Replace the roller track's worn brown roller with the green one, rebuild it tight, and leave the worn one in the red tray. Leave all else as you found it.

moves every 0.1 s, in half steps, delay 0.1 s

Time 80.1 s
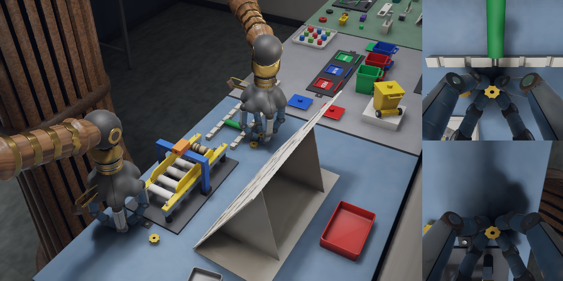C539 R441703425500600500478500598020t500481678i520499678m500520678r480499678e382589352 L534702507500600500479500598019t500518679i520499679m500479679r481500679e511619607

Rt500498500r498500500 Lt500502500i501500500m500499499
Rt500498500i501501500m499501500r498499500 Lt500503500i501501499m500499499r498501500
Rt500497500i502501500m499502500r497499500 Lt500504501i502501500m500499500r497501500
Rt500494500i506501500m499506500r494500500 Lt500508501i506501500m500495500r493500500
Rt500492500i508501500m500508500r492500500 Lt500512501i510501501m499491501r489500501
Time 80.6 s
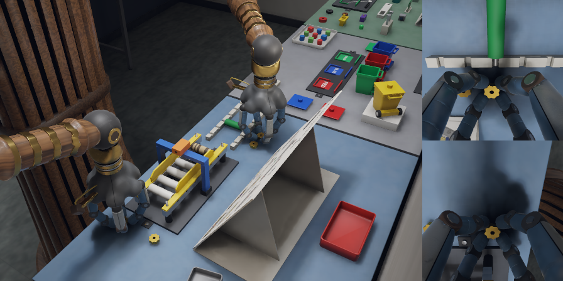C539 R441703425500600500478500598024t500478678i521500678m500522678r478499678e382589352 L534703506500600500479500598022t500519678i522500678m501477678r479500678e511619607

Rt500492501i509500501m500509501r492501501 Lt500513501i511500501m499490501r489500501
Rt500493501i508500501m500507501r493501501 Lt500511501i510500501m499490501r491500501
R498502500t500496502i504500502m500504502r496501502 Lt500508501
Rt500502499i495500498m500495498r504500498 Lt500501500i501500500m501500500r499500500
